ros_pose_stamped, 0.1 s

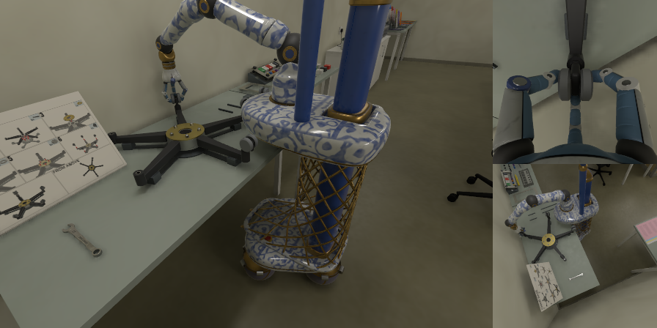R 658 70 887, 4 -4 -100, 91 42 2, 39, tips 0 -30 145, 26 18 145, -18 11 143. Base. Camera -345 842 1296, 49 -66 -56, -81 -58 -3
pose: {position: {x: 0.6584, y: 0.0696, z: 0.8872}, orientation: {x: 0.541, y: 0.841, z: -0.007, w: 0.029}}
gripper: {position: 0.0393}
thumb: {thumb_x: 0.0000, thumb_y: -0.0304, thumb_z: 0.1445}
index: {index_x: 0.0264, index_y: 0.0176, index_z: 0.1451}
middle: {middle_x: -0.0176, middle_y: 0.0114, middle_z: 0.1429}
base: {forward: 0.0000, left: 0.0000, turn_left: 0.000}

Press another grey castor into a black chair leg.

pose: {position: {x: 0.6586, y: 0.0696, z: 0.8919}, orientation: {x: 0.542, y: 0.840, z: -0.007, w: 0.032}}
gripper: {position: 0.0242}
thumb: {thumb_x: 0.0000, thumb_y: 0.0063, thumb_z: 0.1246}
index: {index_x: -0.0172, index_y: -0.0095, index_z: 0.1118}
middle: {middle_x: 0.0187, middle_y: -0.0105, middle_z: 0.1115}
